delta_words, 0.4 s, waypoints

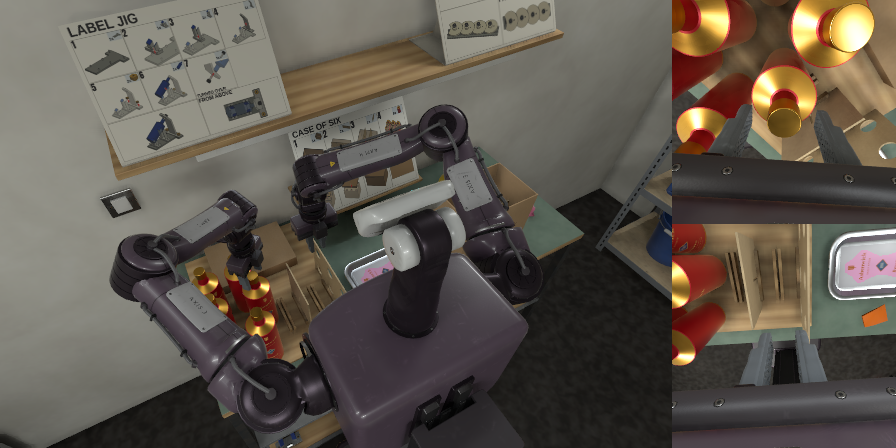R -87 882 712, 0 100 1, 89 0 46, 22. L -272 962 671, 0 100 0, 31 0 95, 60. Base. Camera 1214, -3 75 67, 100 4 0

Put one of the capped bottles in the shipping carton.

R right 0 L right 1 down 22 tipaway 0 B500500500
